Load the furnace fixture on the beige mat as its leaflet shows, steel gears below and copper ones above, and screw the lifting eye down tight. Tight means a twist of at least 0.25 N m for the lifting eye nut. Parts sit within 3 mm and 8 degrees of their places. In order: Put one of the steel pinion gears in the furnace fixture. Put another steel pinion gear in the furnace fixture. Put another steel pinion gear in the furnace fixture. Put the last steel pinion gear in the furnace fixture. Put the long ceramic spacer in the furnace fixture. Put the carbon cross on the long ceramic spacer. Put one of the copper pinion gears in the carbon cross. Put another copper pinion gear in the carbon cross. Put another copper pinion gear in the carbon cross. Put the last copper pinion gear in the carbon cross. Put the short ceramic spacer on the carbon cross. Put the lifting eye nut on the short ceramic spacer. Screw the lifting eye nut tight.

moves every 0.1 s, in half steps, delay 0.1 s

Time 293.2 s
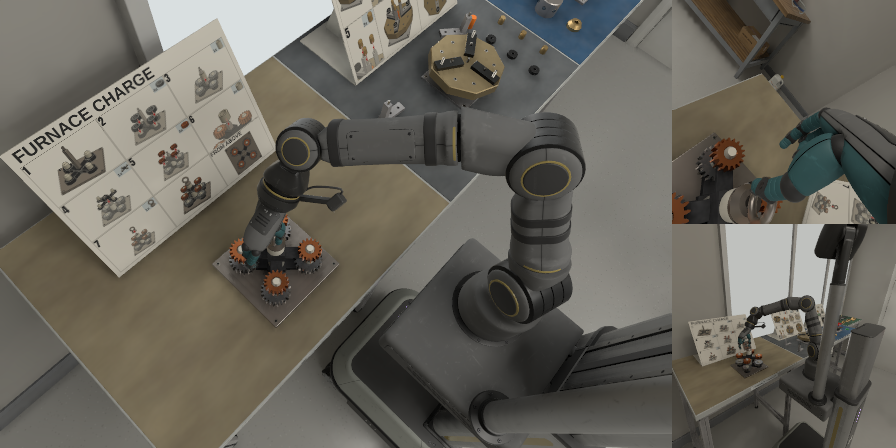C565 R489685320500600500439500421029t519510604i513567605m505536562e578619332

R486500520t493507500
R490500523t492504500
R495504527t490501500
R501504528t489497500
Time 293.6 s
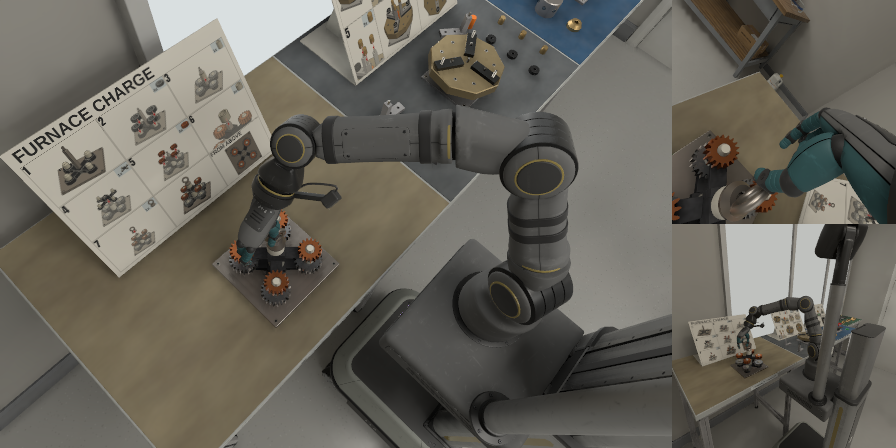C565 R488685321500600500439500421020t520519604i513567605m505536562e576620333

R507504527t488493500
R513504525t490490500
R520504518t493487501
R523502512t498487501
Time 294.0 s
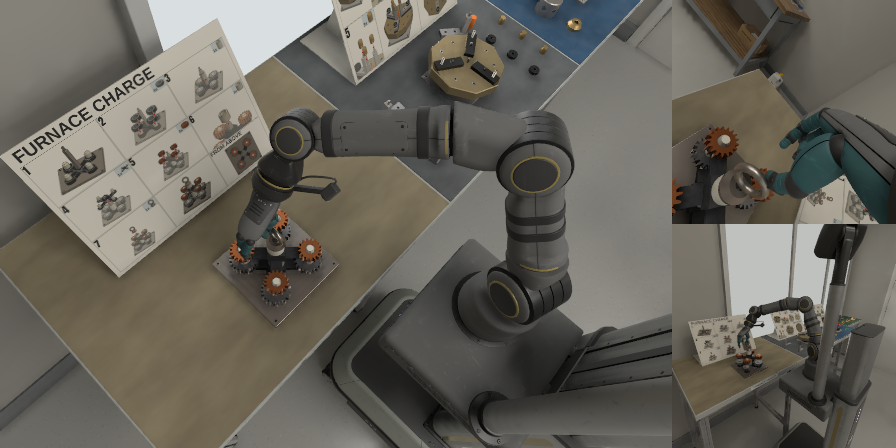C565 R488685324500600500439500421018t508521603i513567605m505536562e577620333

R525502503t501488501
R524500497t504491501
R521500492t506493501
R519500490t508496501
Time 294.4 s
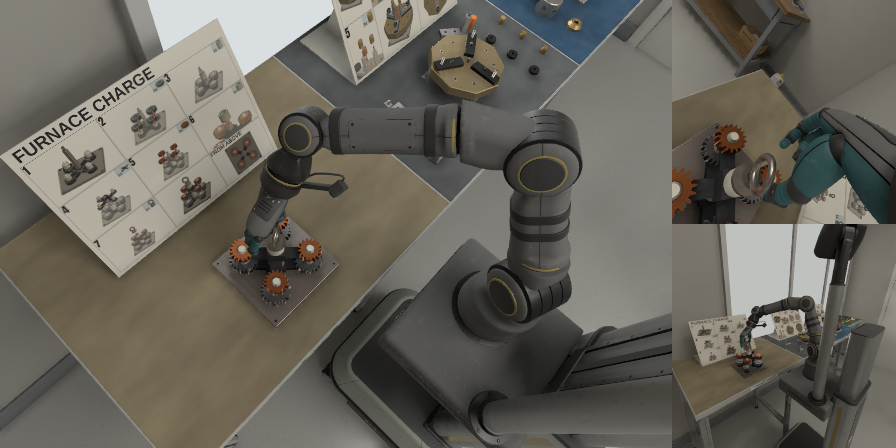C565 R491685325499600500439500421030t504509604i513567605m505536562e579619333

R514500498t510498500
R509500513t510500500
R506498517t509502500
R502498516t506504500
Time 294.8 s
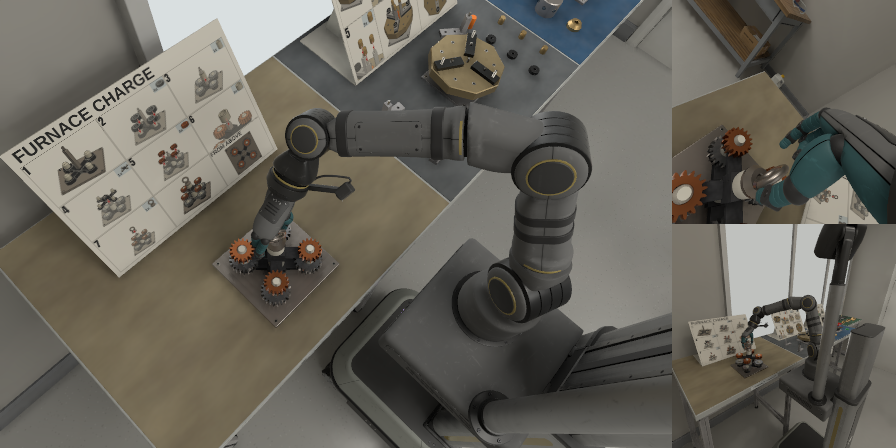C565 R493686325499600500439500421034t511505604i513567605m505536562e581618331

Rt501505500
Rt498504500
Rt497503500
hold
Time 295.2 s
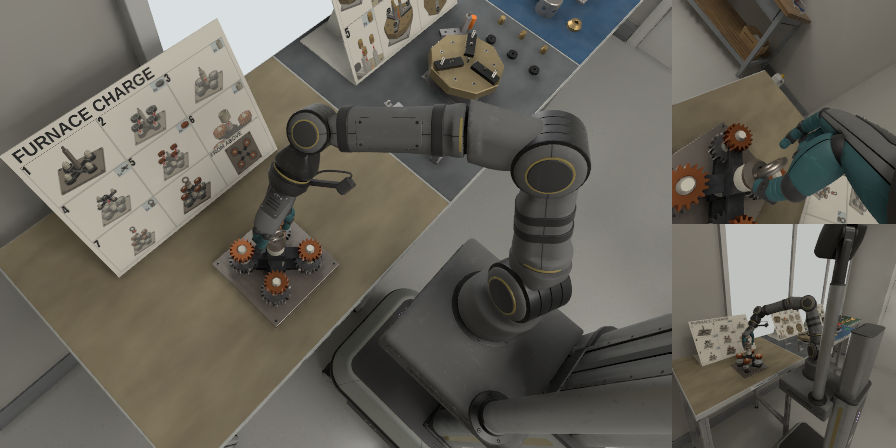C565 R493685327499600500439500421029t515510604i513567605m505536562e581618332

Ri500499500
R502500502t499506500i500495500
R504502504t499511500
R505504506t500503500i500495500
R505504506t500498500i500494500
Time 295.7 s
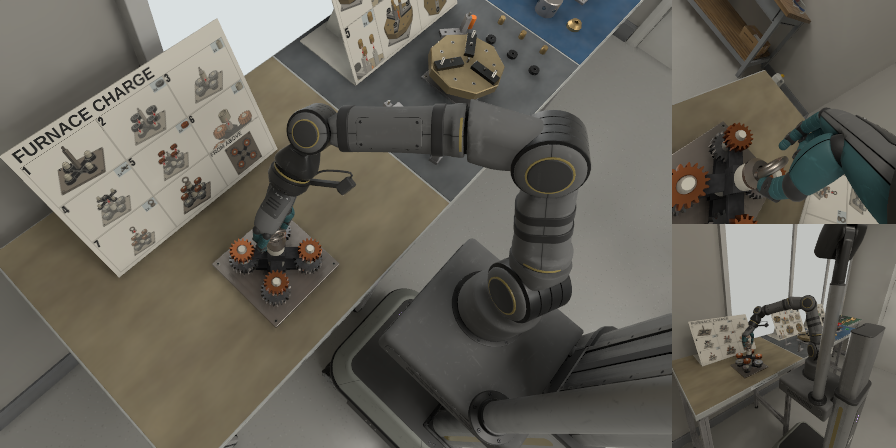C565 R494686327499600500439500421023t512514604i513564606m505536562e581618332

R505504506t501501500i500498500
R505504506t501511498i501491498m500500499
R505502506500526500500t502524495i502481494m500500497
R502500504500562498500t503531489i504472488
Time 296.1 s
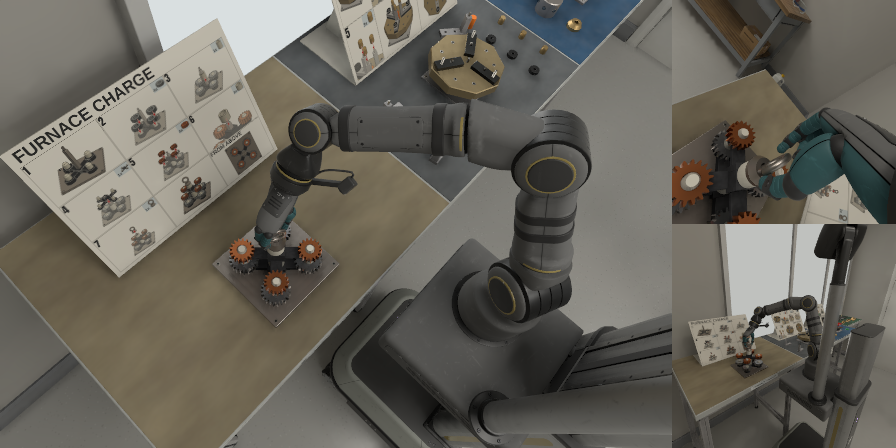C565 R494686328500600500439500421015t512518604i513556605m505536561e581618332

R502500502500594498500t503525491i503479491m500500497
R502498500500610498500t503510497i501496499m500500497
R502498500500618500500t503504500i499501502
R500498500500622502500t503500501i499503503m500500497
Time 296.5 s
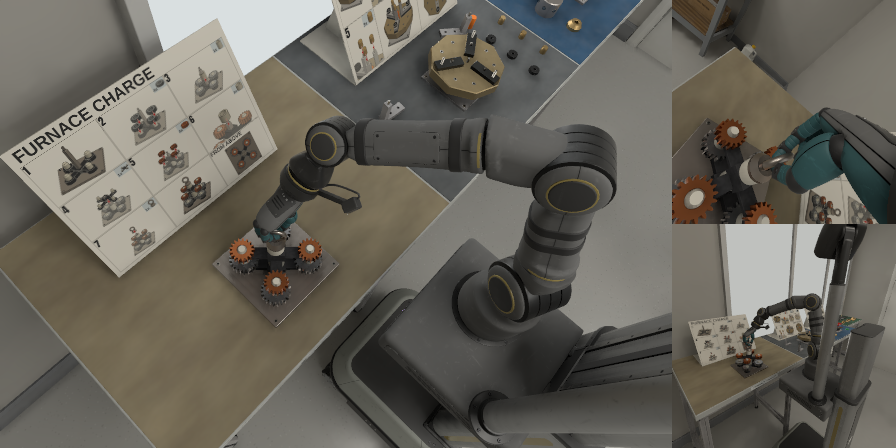C565 R495687328501600500413501450000t511534600i516540600m505537558e586614322

R500498500500620502500t503499501i499504502
R500496500500616504500t503495502i499506502m500500498e517496420
R498494500500610504500t502493502i498509502m500501499e503504413
R498496500502606504500t502493502i498508502m500501500
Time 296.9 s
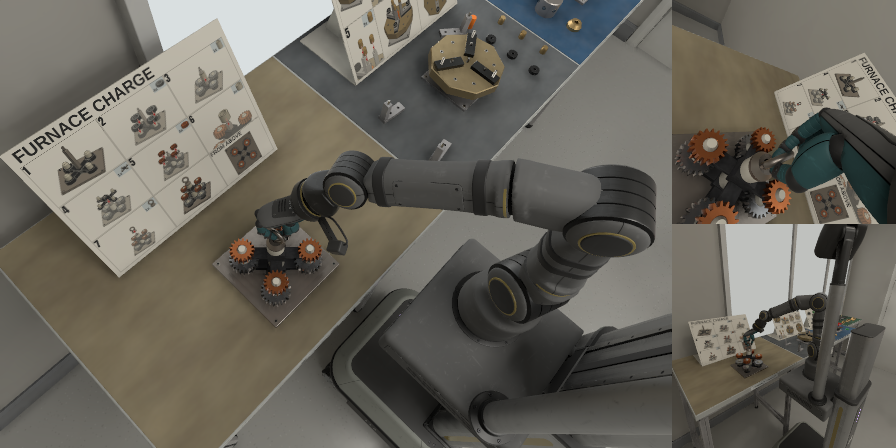C565 R495687328502600499401502512000t510532602i515545603m505537555e591611308

R498500500502598502500t503499501i499501501m500500502
R498504502502586500500t503496501i499505501m500499503
R500506504500566500500m500499503
R500506504500540500500i499506501m500500503
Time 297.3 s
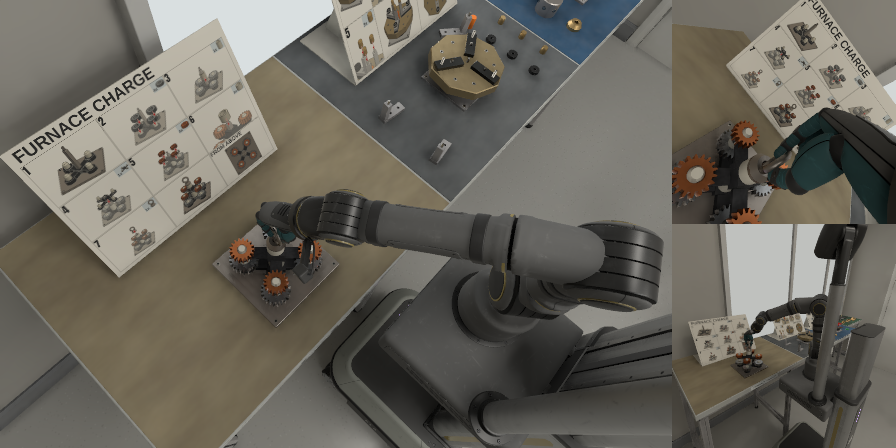C565 R494686328500600500421500561005t508526604i514550605m505537556e588614292

hold
Rm500500502
Rt506504501i499500501m500500502
hold
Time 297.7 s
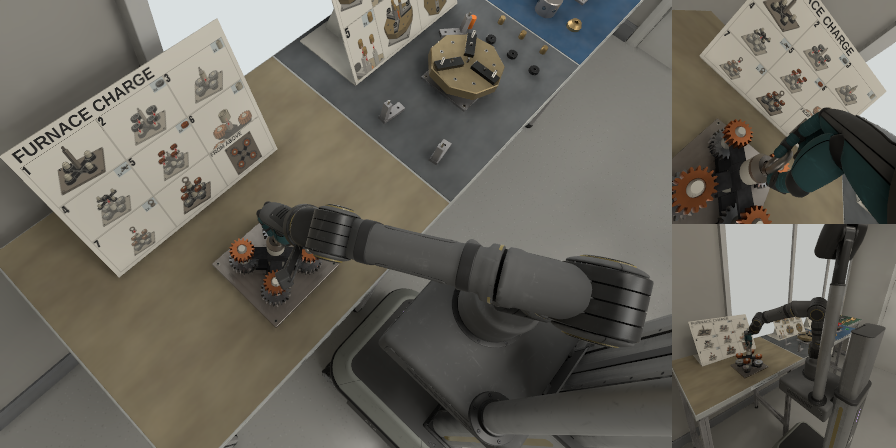C565 R494686327500600500432500573009t507522604i514551604m505537559e585616285

R503502506
R503502506500508500500t505500500i498506500
R503502510500518500500t506504499i499500500
R503502512500542500500t506500499i499506500m500500501
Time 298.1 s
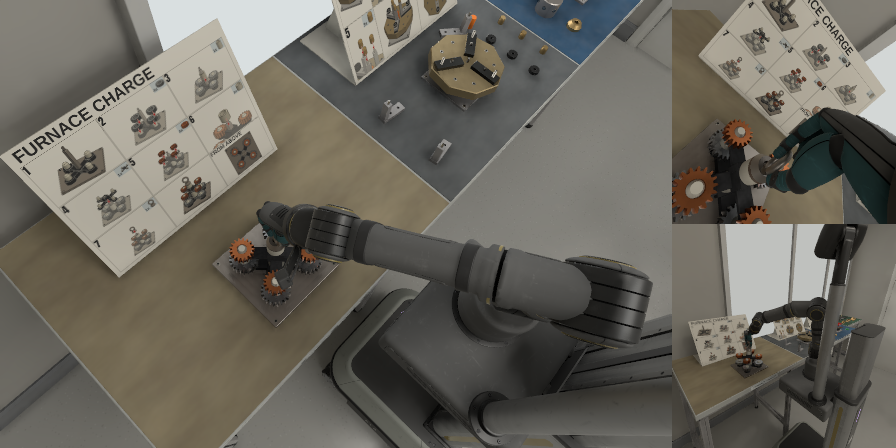C565 R494686327500600500433500574009t507522605i514551605m505537561e584617284

R505502511498570500500i498506501
R505502510498574500500
R505502508500556500500t505506500i498503501
Ri498500501
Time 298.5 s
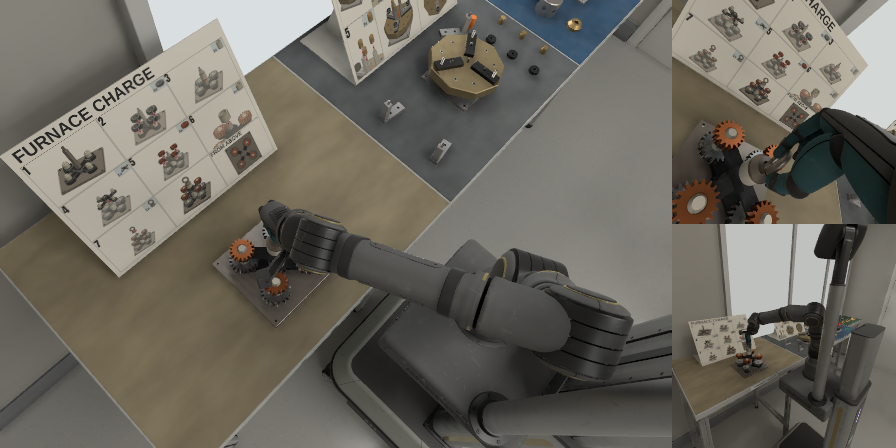C565 R494686328499600500459500591010t507520604i515550604m505536562e578624275

R507502509
hold
R509502509498504498500
hold
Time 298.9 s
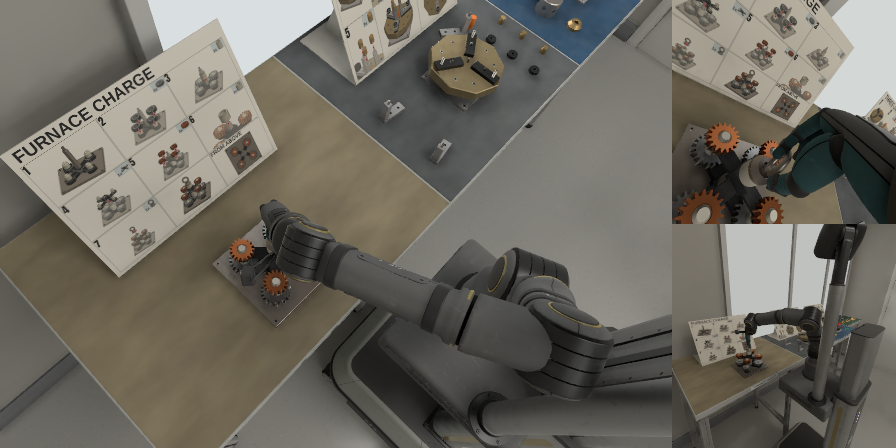C565 R494686328499600500466499594010t505520604i515549605m505536562e577625274

hold
hold
R502500504500500500500
hold
hold
